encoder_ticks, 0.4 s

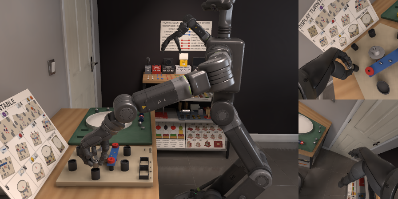R joints 72 87 -29 135 -88 96 -133, 305 -329 354, 0 0 -100, 100 0 0, 96, tips 15 -12 123, 21 106 124, 4 106 125, -13 107 122, -28 104 102. L joints 74 91 -94 71 109 -35 -18, 391 676 85, 0 0 -100, -98 -18 0, 14, tips 14 -31 124, 24 -60 125, 6 -60 125, -10 -43 56, -21 -42 51. Torso joints 360. Base. Camera 40 1368 524, 23 -93 -28, -97 -24 1
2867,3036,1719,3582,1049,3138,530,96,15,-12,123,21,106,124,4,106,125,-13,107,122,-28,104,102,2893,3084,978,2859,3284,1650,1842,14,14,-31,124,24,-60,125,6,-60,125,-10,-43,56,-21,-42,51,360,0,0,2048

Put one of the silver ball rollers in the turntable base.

2867,3036,1719,3582,1049,3138,530,96,15,-12,123,21,106,124,4,106,125,-13,107,122,-28,104,102,2888,3079,974,2853,3291,1656,1837,0,15,-45,120,22,-52,123,6,-54,122,-10,-43,56,-21,-41,52,360,0,0,2048
